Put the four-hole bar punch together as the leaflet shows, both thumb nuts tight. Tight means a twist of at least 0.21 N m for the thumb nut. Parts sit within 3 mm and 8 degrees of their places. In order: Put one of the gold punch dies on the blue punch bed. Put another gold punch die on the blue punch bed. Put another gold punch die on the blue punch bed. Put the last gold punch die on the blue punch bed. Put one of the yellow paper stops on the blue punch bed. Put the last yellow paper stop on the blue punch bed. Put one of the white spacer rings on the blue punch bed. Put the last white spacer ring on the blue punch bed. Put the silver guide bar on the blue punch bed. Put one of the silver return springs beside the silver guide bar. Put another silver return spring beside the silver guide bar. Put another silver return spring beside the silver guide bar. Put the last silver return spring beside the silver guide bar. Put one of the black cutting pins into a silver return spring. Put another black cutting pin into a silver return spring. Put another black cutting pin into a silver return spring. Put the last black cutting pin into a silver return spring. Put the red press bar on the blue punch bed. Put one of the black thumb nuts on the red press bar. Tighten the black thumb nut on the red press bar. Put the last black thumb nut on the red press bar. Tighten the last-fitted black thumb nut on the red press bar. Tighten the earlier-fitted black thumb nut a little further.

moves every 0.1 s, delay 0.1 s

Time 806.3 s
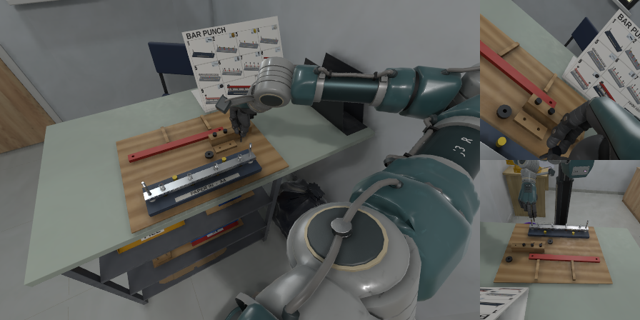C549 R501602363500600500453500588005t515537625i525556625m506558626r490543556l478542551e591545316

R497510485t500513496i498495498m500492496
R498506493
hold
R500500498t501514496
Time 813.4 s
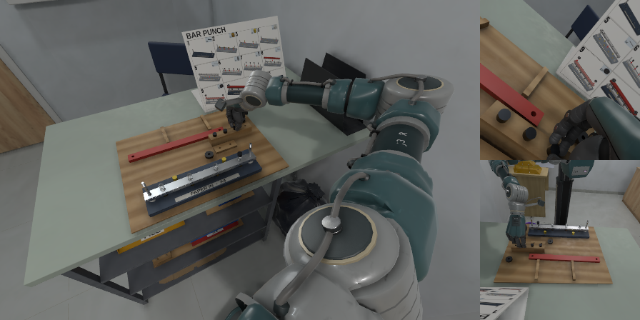C549 R496623396500600500453500588006t516537623i523561625m506555625r490540563l479539557e577557330

R499485498i499494498l501501498
R500481498t500512496r500500497l500500498
R500480499i499492498m500497499r500500497l500500498
R500483499t499506498i499493498m501502501l500500498
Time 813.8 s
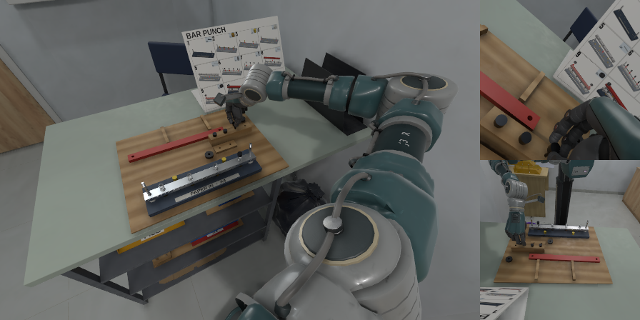C549 R496618396500600500453500588002t516539622i523562625m505549622r490540560l479540555e577556330

R501488499m501503502r500501497l500501498
R501493499i499492497m500501501l500501498
R500496499
Rr499501499l500501499
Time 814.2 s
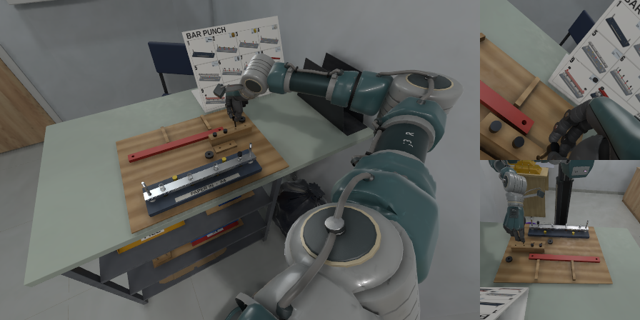C549 R496613396500600500453500588002t516539623i524562625m506550623r490541557l479541552e578556329

hold
hold
R499492494r500502499
R498483489
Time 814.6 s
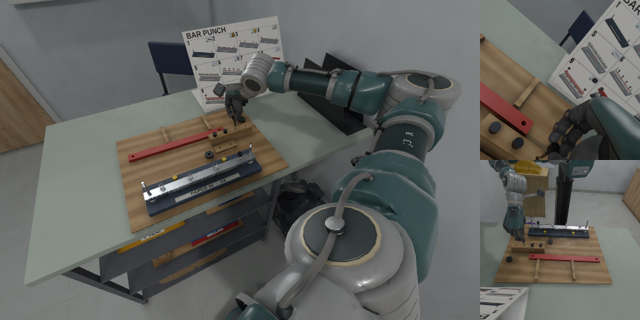C549 R496613396500600500453500588002t515539623i524562625m506550623r490542556l478542551e578556329

R495477477501500501500
R491478465
R488481456501500501500
R486486452501500501500t501508498i498491498
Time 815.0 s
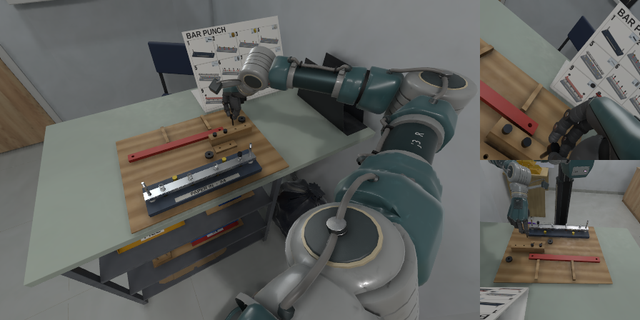C549 R494605388499600501453499588002t515539623i524562625m506550623r490543556l478542551e580553327

R486491450501500501500t501510497i498490497
R486496449t501512496m500499500
R487500450500500501500i497489496
R488503453i497488496
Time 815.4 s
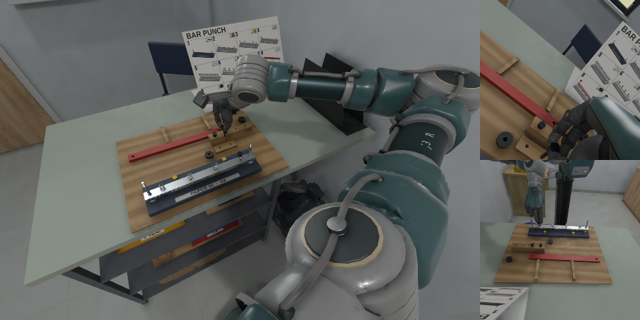C549 R488601368498600503453497588001t515539623i525562625m506550623r490543556l478542551e582551325

R489506460500500501500
R491508468501499501500
R494510478
R497509486t501507498i498490497m501502501
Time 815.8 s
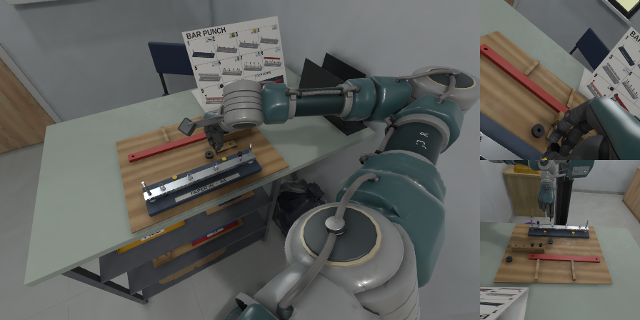C549 R484603351496600504453495588001t515539623i524562625m505549623r490543556l478542551e581553327

R498505493499500500500
hold
hold
hold
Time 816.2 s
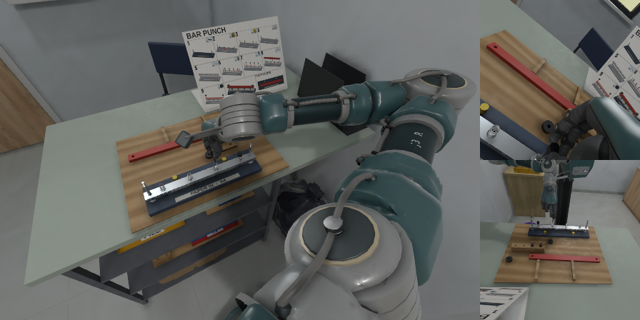C549 R483606348496600503453495588002t516539623i524562625m506550624r490543556l478542551e580554328

R501502500500500502500
R501505501500500504500
R502505500
R501504499m500503502
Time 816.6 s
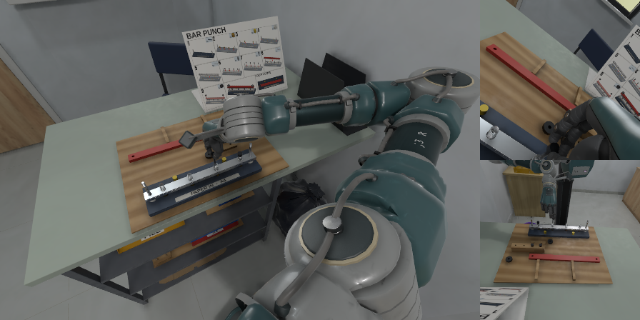C549 R483607349492600503453494588002t516538623i524562625m506550624r490543556l478542551e581553327

R500505498
R499506499
R500504499
hold
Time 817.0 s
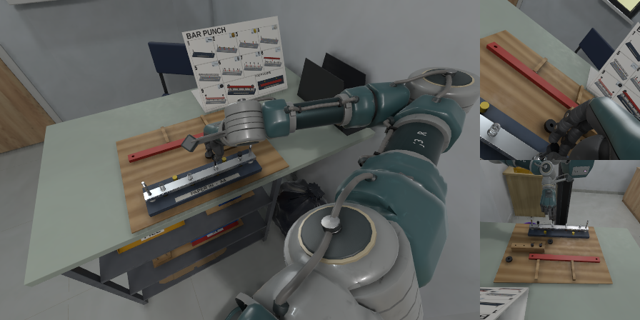C549 R483610349492600503453494588002t516539623i524562626m506550624r490543556l478542551e581552326

hold
hold
R500504497
R500508497
R500509497
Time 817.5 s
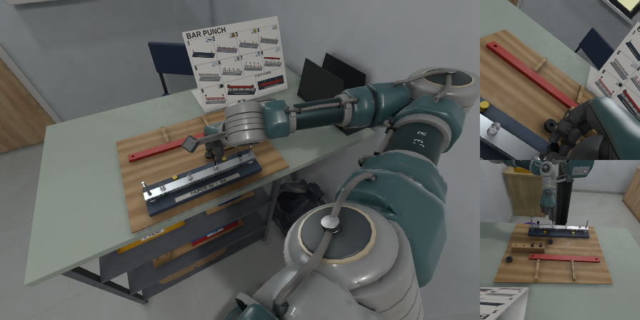C549 R483610349492600503453494588002t516539623i524562626m506550624r490543556l478542551e581552326

R500508498
R500506498
R500503499
R500503499
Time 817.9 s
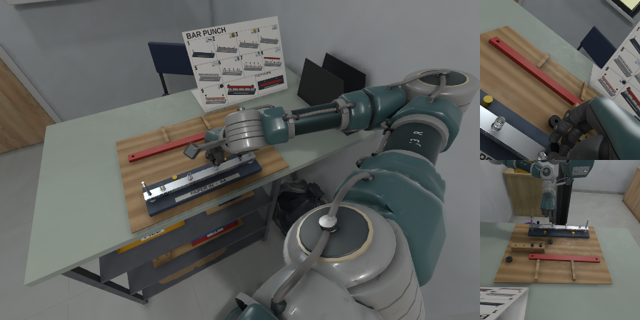C549 R483614348492600503453494588002t516539623i524562626m506550624r490543556l478542551e581553327

R500504498
R500503498
hold
hold
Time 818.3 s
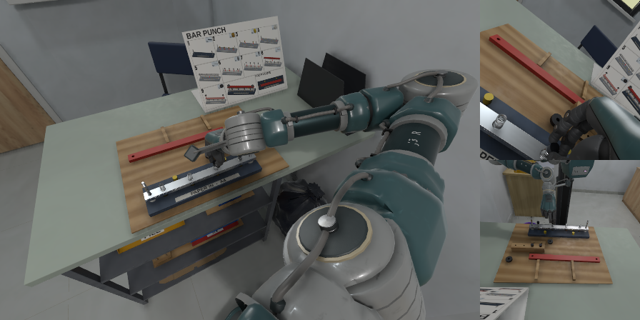C549 R483616348492600503453494588002t516539623i524562626m506550624r490543556l478542551e581553327

R500501499
R500502499t500505499i499492498m500501501
Rt500502499i500497499m500501500
Rt500499500i500501500
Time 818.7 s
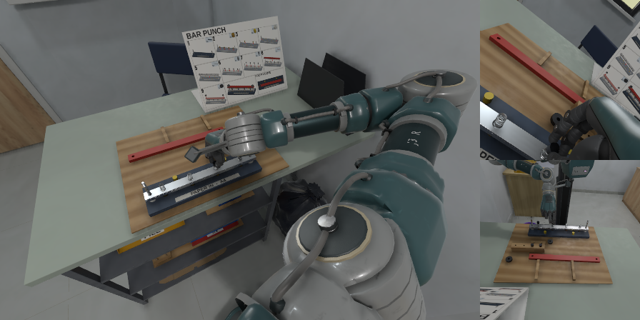C549 R483616348492600503453494588002t516538624i524562626m506550624r490543556l478542551e581554327

Rt500499500i499502500m500502500
Rt500498500i499502500m500503501
Rt500497500i500502500m500504501
Rt500494500i500505499m500509500r500499501l500499501
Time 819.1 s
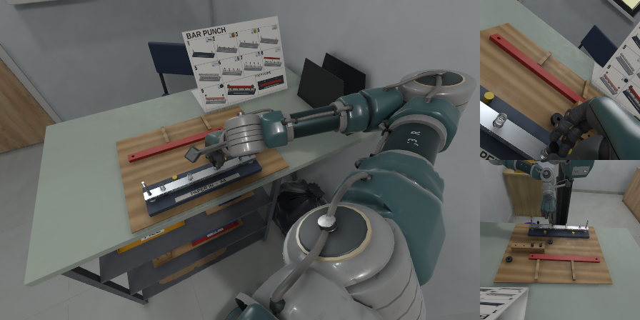C549 R483616348492600503453494588007t516537623i524565626m506552624r490543556l478542551e581554327

R500491499t500492500i500506499m500514500r500499502
R500484501t500493501i500503500r500498506l501498505
R501482511i500499500r500499504l500499503
R502486524500500499500i500497501m501502501r500497504l500499503
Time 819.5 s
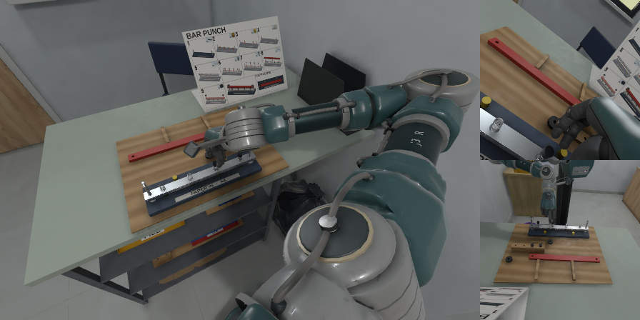C549 R483612349492600503453494588024t515529624i524570625m506565624r490541560l478540554e581553327

R503491538499500498500t500499500i500497500r500499505l500499504
R503495546499500498500
R504500549499500498500l501500503
R505503549500500498500r500501502
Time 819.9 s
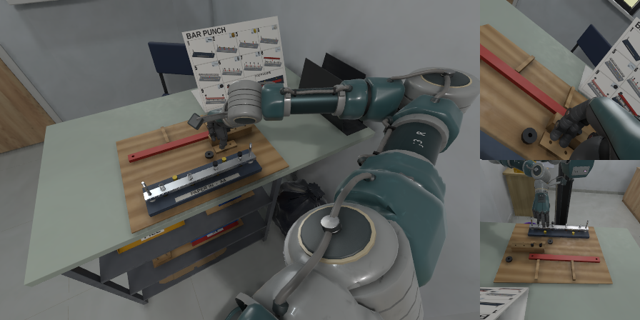C549 R485609366495600501453496588024t515527624i524567625m507566625r490540565l478539558e581553327

R505507547500500497500r500500501
R504511543l500500501
R503515534500500498500
R502516525
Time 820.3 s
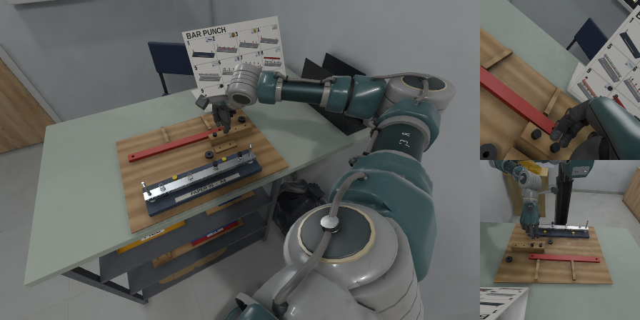C549 R487613385498600500453499588024t515527624i524566625m507566625r490540566l479539559e577557330

R501514515
R501512507
hold
hold
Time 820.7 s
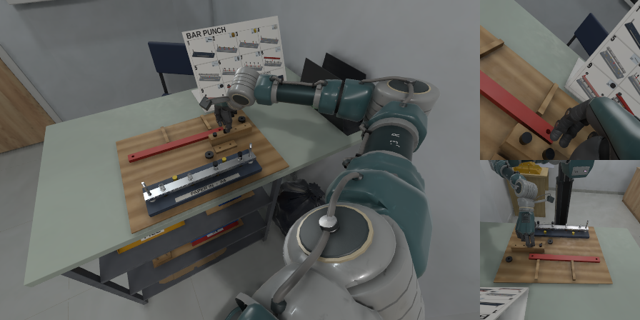C549 R487619391499600500453500588024t515527624i524566625m507566625r490540566l479539560e574560332

R500499498
R500500498500500499500
hold
hold
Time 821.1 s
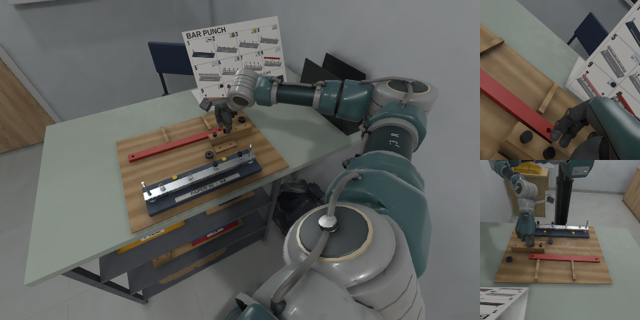C549 R487620391500600500453500588024t515527624i524566625m507566625r490540566l479539560e574560332

R500501500
R499503501
R499506501
R500507499t500502500i500497500m500497500
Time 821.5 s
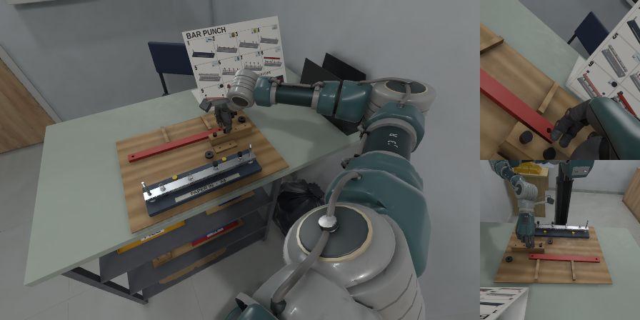C549 R487621392500600500453500588024t515527624i524566625m507566625r490540566l479539560e573560333

R500506498t500504500i500495500m500495500
R500503498t500504500i500495500m500495500
Rt500504500i500495500m500495500
R500500498500501500500t500504500i500495500m500495500
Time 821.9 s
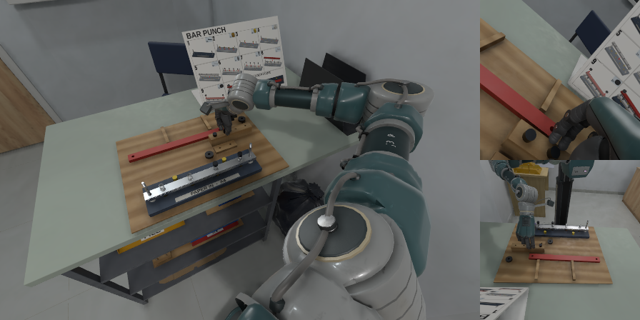C549 R487623392500600500453500588016t515531624i524562625m507561625r490540566l479539560e573561333

Ri500495500m500494500
R500499498500500500500t500504500i500494500m500494500
Rt500499500m500499500
Rt500506498i499497498m499497498r500500499l500500499
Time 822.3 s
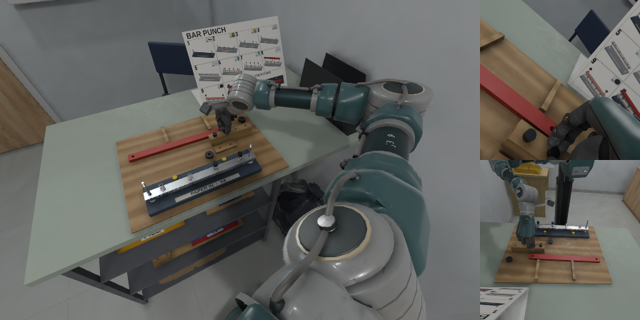C549 R487623391500600500453500588009t515533625i524557626m507557626r490540566l479539560e573561333

R500500499t501513495i498495497m499494496r500500497l501500497
Rt501516495i498494497m499493496
Rt501511497i499495498m500495498r500500497l501501497
R500497498r500500497l501500497
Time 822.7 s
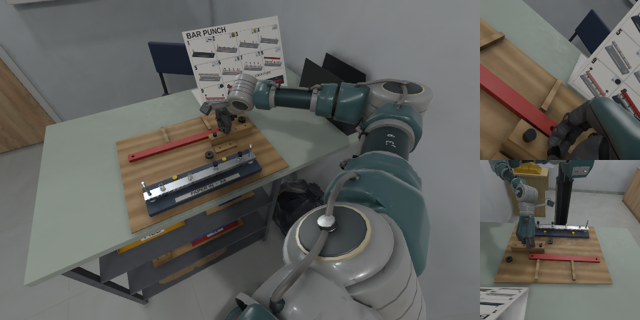C549 R487623391500600500453500588006t516535624i524557625m506556625r490540563l479539557e573561333

R500495498i499494498m500495498r500500497l500500498
R500491499i498494498r500500497l500500498
R500486499
R500481499t501511496r500501497l500501498
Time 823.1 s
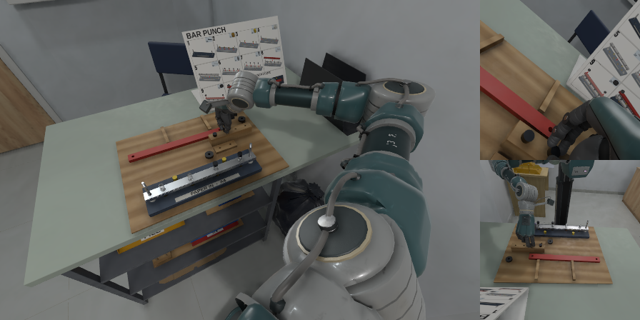C549 R487621391500600500453500588006t516535624i524557625m506556625r490540560l479540554e573561333

R500480499t501512496i499493497l500501498
R500483499m500494497l500501498
R500488499r499501498
R500493499l500501499
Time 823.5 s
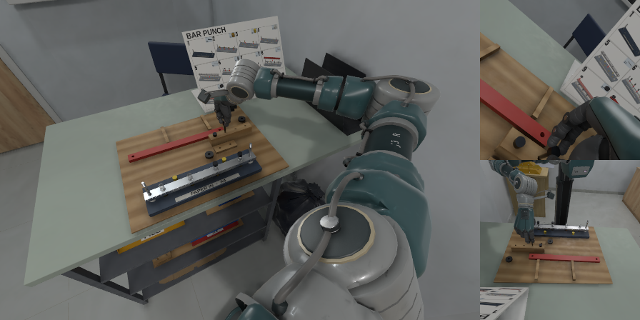C549 R487614392500600500453500588006t516535624i524557625m507556625r490541558l479541552e573559332

Rt501513496i498493498r500501499
Rm499493497r500502499
R500499498
Ri498492497
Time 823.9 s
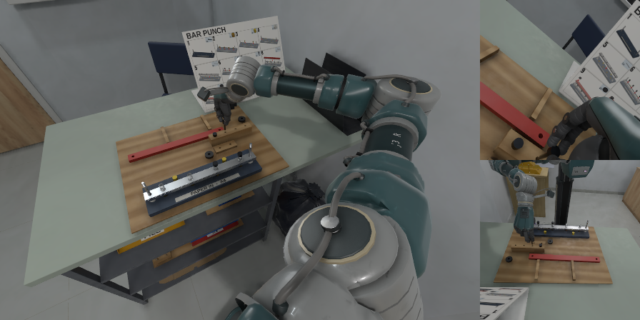C549 R487613392500600500453500588006t516535624i524557625m506556625r490542556l478542551e573559332

R500497498t501514495
R498490494i498491497
R495482488t501515495
R490477474
